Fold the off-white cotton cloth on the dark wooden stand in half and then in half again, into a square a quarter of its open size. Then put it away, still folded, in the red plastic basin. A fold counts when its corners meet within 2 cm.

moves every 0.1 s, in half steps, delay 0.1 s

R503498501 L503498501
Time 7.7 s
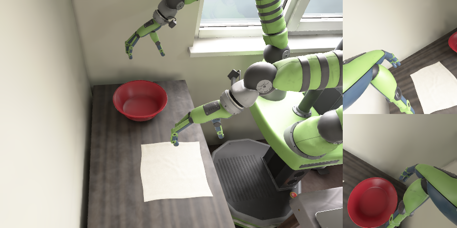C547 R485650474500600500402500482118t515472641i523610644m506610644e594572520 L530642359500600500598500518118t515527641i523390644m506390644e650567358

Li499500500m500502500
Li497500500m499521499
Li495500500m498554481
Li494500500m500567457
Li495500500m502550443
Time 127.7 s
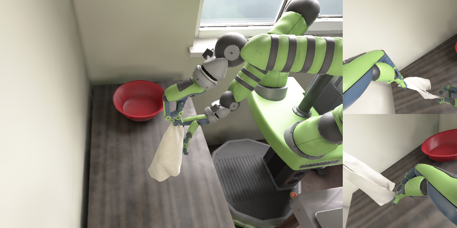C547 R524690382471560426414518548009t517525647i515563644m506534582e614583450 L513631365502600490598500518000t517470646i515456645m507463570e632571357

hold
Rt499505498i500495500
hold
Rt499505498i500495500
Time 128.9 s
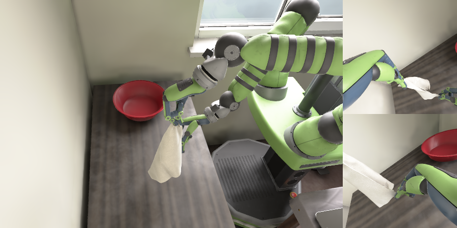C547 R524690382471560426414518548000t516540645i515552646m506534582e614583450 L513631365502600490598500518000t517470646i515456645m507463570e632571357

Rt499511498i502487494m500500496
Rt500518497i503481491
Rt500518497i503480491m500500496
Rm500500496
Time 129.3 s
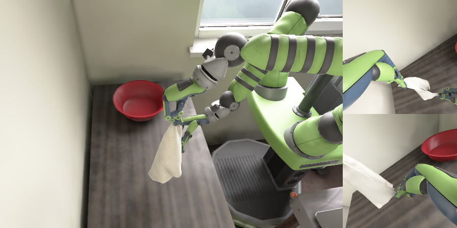C547 R524690382471560426414518548000t516541645i515552645m506534580e614583450 L513631365502600490598500518000t517470646i515456645m507463570e632571357

hold
Rm500500496
Rm500500496
hold
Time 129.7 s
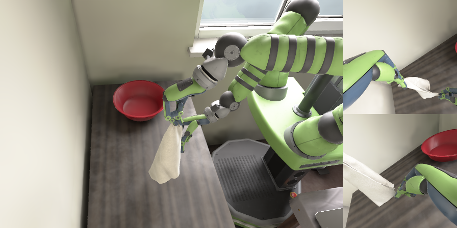C547 R524690382471560426414518548000t516541645i515552645m506535578e614583450 L513631365502600490598500518000t517470646i515456645m507463570e632571357

Rm501500496
hold
Rm500500496
Rm500500496
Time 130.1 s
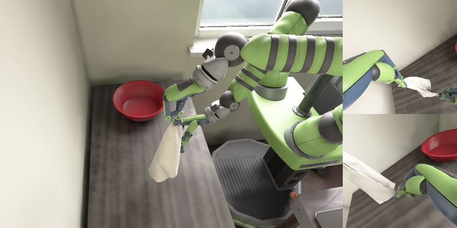C547 R524690382471560426414518548000t516541645i515552645m507534577e614583450 L513631365502600490598500518000t517470646i515456645m507463570e632571357

hold
Rm500500496
hold
Rm500500496
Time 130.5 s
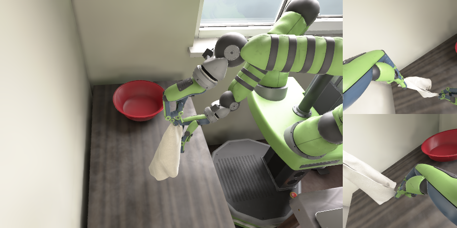C547 R524690382471560426414518548000t516541645i515552645m506534575e614583450 L513631365502600490598500518000t517470646i515456645m507463570e632571357

hold
Rm500500496
hold
hold
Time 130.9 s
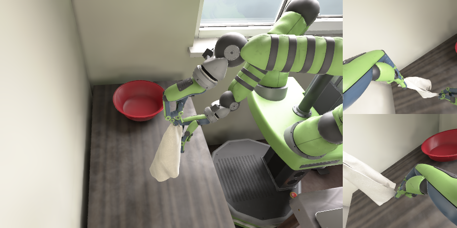C547 R524690382471560426414518548000t516541645i515552645m506534573e614583450 L513631365502600490598500518000t517470646i515456645m507463570e632571357

Rm501500496
hold
hold
Rm500500496
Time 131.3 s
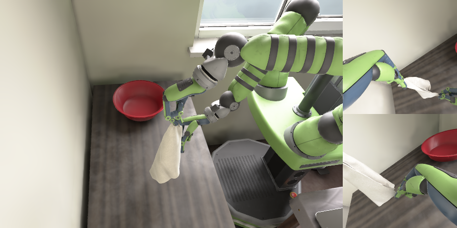C547 R524690382471560426414518548000t516541645i515552645m507534572e614583450 L513631365502600490598500518000t517470646i515456645m507463570e632571357

hold
hold
Rm500500496
hold
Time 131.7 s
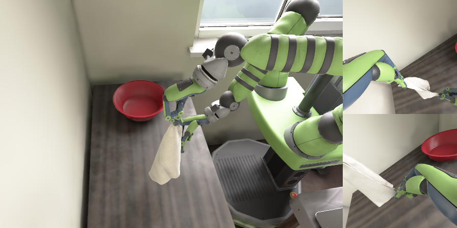C547 R524690382471560426414518548000t516541645i515552645m506533571e614583450 L513631365502600490598500518000t517470646i515456645m507463570e632571357

hold
Rm501501497
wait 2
R503494512504496500500m500501497 L507498501
R506486526511492500500 L516502498
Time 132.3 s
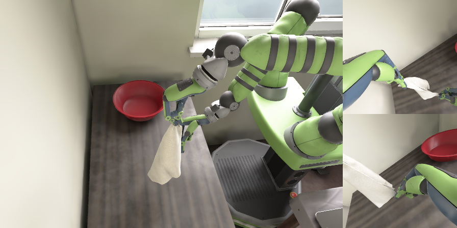C547 R524690382471560426414518548000t516542645i515552645m507534570e614583450 L513631365502600490598500518000t517470646i515456645m507463570e632571357

R510480539518486501500 L524504496502500499500
R512474549522484501500 L532506493
R513472551524482501500 L533506491503500501500
R511470552526480500500 L535508490503498501500
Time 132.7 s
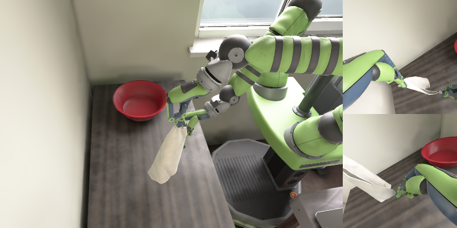C547 R526687388476568430411513543000t516542645i515552645m507534569e618578455 L517632364502600491598500518000t517470646i515456645m507463570e637570356

R512468549526480500500 L533508491
R511468547526480500500 L534510492502500499500
R512466545526480500500 L533512491503500501500
R511464543524480501500 L533512491504500500500
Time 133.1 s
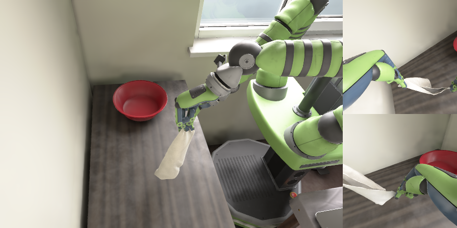C547 R528682397484578439406507533000t516542645i515552645m507534569e624574459 L523634362501600492598500518000t517470646i515456645m507463570e642569356

R513462540524482501500 L533514491
R512462538526482500500 L534514492
R512460534526482500500 L534516492502500499500
R513460531526480500500 L535516490503500501500
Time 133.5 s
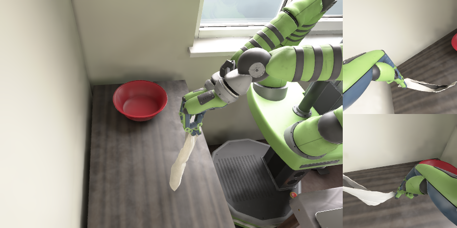C547 R530677404491586450403503523000t516542645i515552645m507534569e632573460 L528637360501600494598500518000t517470646i515456645m507463570e648567356

R513458527526480500500 L533516491
R513456525527480502500 L533518491503500501500
R514456522527480502500 L533518491
R515456520526480500500 L533520491503500501500
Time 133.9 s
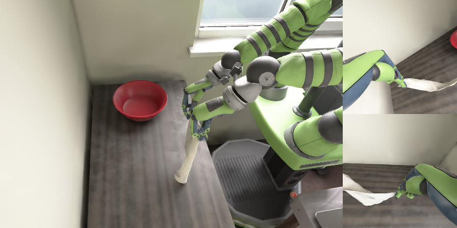C547 R532671408495592462401500513000t516542645i515552645m506534569e637572460 L533640358501600496598500518000t517470646i515456645m507463570e652567357

R514454514524480501500 L534520492
R515452511524482501500 L534520492504500500500
R516452506526482500500m500501498 L533520491
R517452504526480500500 L533522491
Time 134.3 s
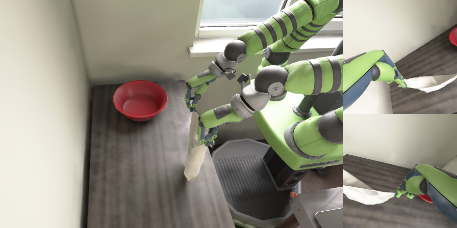C547 R535663412498597477400498500000t516542645i515552645m506534569e644572460 L539644356500600498598500518000t517470646i515456645m507463570e658566358

R517452499526480500500 L533524491502500499500
R516452498524480501500 L533524491503500501500
R517456495524482501500 L532522493
R516462496520484500500 L527518493503500501500
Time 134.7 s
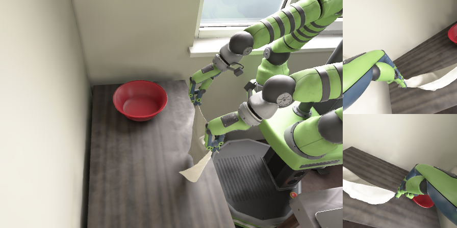C547 R537656412500600491401499489000t516542645i515552645m506534569e646573459 L544648354501600499598500518000t517470646i515456645m507463570e660566358

R512472497515490500500 L520512496
hold
L505500502
hold
